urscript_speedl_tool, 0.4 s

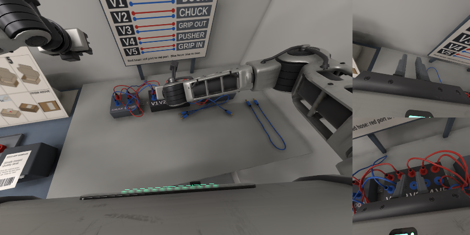R -35 378 396, -15 64 76, 98 0 20, 23. L -330 227 426, -18 64 74, 97 0 23, 23. Base. Head -3 57. Camera 465, 0 84 54, 100 0 0

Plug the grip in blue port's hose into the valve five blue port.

speedl(in_tool([0.023, 0.031, -0.214, 0.08, -0.36, -0.17]), a=5) # right
rq_move(201) # right
speedl(in_tool([0.000, 0.000, 0.000, 0.00, 0.00, 0.00]), a=5) # left
rq_move(202) # left
set_base([0.000, 0.000, 0.000])
set_head([0.00, 0.00])
